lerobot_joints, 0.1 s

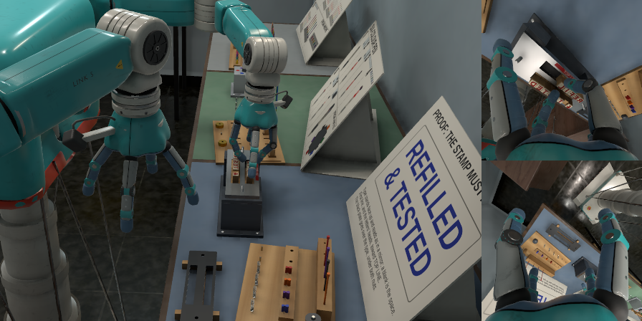R joints 78 87 -52 126 111 -99 -29, 340 -319 251, 0 0 -100, 0 100 0, 126, tips 0 -73 123, 72 0 123, 0 72 123, -72 0 123. L joints 88 31 -76 83 -84 84 73, 473 51 116, -7 -8 -99, 99 8 -8, 14, tips 0 14 123, 86 0 116, 0 -14 123, -88 0 115. Torso joints 456. Base. Camera 516 -965 678, -5 87 -49, 100 9 5
{"right_j1.pos": 78.0, "right_j2.pos": 86.7, "right_j3.pos": -51.6, "right_j4.pos": 126.2, "right_j5.pos": 111.5, "right_j6.pos": -98.9, "right_j7.pos": -29.4, "right_grip.pos": 100, "right_thumb_x.pos": 0.0, "right_thumb_y.pos": -72.6, "right_thumb_z.pos": 123.2, "right_index_x.pos": 72.4, "right_index_y.pos": 0.0, "right_index_z.pos": 123.3, "right_middle_x.pos": 0.0, "right_middle_y.pos": 72.4, "right_middle_z.pos": 123.3, "right_ring_x.pos": -72.4, "right_ring_y.pos": 0.0, "right_ring_z.pos": 123.3, "left_j1.pos": 87.6, "left_j2.pos": 31.3, "left_j3.pos": -75.6, "left_j4.pos": 82.8, "left_j5.pos": -83.6, "left_j6.pos": 84.4, "left_j7.pos": 73.1, "left_grip.pos": 11, "left_thumb_x.pos": 0.0, "left_thumb_y.pos": 13.7, "left_thumb_z.pos": 123.1, "left_index_x.pos": 86.4, "left_index_y.pos": 0.0, "left_index_z.pos": 116.1, "left_middle_x.pos": 0.0, "left_middle_y.pos": -14.1, "left_middle_z.pos": 123.3, "left_ring_x.pos": -87.8, "left_ring_y.pos": 0.0, "left_ring_z.pos": 115.1, "t1.pos": 455.9, "forward.pos": 0.0, "left.pos": 0.0, "turn_left.pos": 0.0}

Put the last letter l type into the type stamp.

{"right_j1.pos": 78.1, "right_j2.pos": 86.7, "right_j3.pos": -51.6, "right_j4.pos": 126.2, "right_j5.pos": 111.5, "right_j6.pos": -98.9, "right_j7.pos": -29.3, "right_grip.pos": 100, "right_thumb_x.pos": 0.0, "right_thumb_y.pos": -72.5, "right_thumb_z.pos": 123.2, "right_index_x.pos": 72.3, "right_index_y.pos": 0.0, "right_index_z.pos": 123.3, "right_middle_x.pos": 0.0, "right_middle_y.pos": 72.3, "right_middle_z.pos": 123.3, "right_ring_x.pos": -72.3, "right_ring_y.pos": 0.0, "right_ring_z.pos": 123.3, "left_j1.pos": 87.9, "left_j2.pos": 34.3, "left_j3.pos": -74.9, "left_j4.pos": 85.4, "left_j5.pos": -82.9, "left_j6.pos": 85.3, "left_j7.pos": 72.9, "left_grip.pos": 12, "left_thumb_x.pos": 0.0, "left_thumb_y.pos": 14.3, "left_thumb_z.pos": 123.0, "left_index_x.pos": 95.2, "left_index_y.pos": 0.0, "left_index_z.pos": 108.9, "left_middle_x.pos": 0.0, "left_middle_y.pos": -14.3, "left_middle_z.pos": 123.3, "left_ring_x.pos": -94.4, "left_ring_y.pos": 0.0, "left_ring_z.pos": 109.7, "t1.pos": 455.9, "forward.pos": 0.1, "left.pos": 0.0, "turn_left.pos": 0.0}
